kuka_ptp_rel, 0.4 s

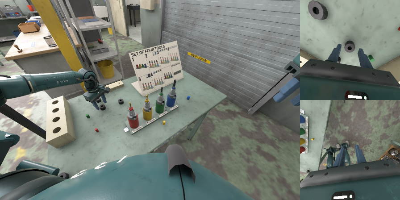R joints 112 67 -88 109 -74 108 -129, 393 -323 1104, 0 0 -100, -12 -99 1, 31. L joints 81 63 -102 84 -92 70 98, 475 407 823, 0 0 -100, -97 24 0, 52. Torso joints 386. Base. Head 12 46. Camera 108 16 1315, 68 14 -72, 21 -98 0

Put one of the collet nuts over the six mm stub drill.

L: PTP_REL {A1 -2.58, A2 -1.35, A3 -0.34, A4 -2.16, A5 -0.40, A6 -2.73, A7 -0.50}
